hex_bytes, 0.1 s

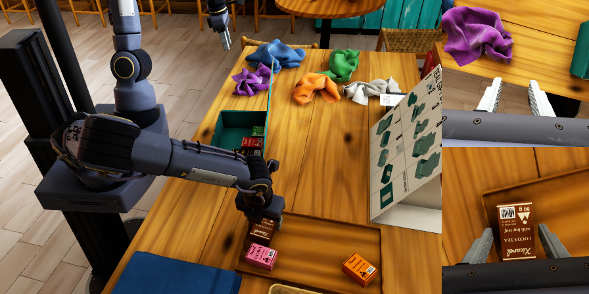R 47 760 623, 11 97 23, 90 0 -43, 67. L -26 568 1318, 17 98 -2, -13 0 -99, 40. Base. Camera 808, -5 63 78, 100 9 0

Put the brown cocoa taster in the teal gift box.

7EF7F88368008008004CD800800800800800800A39800800800
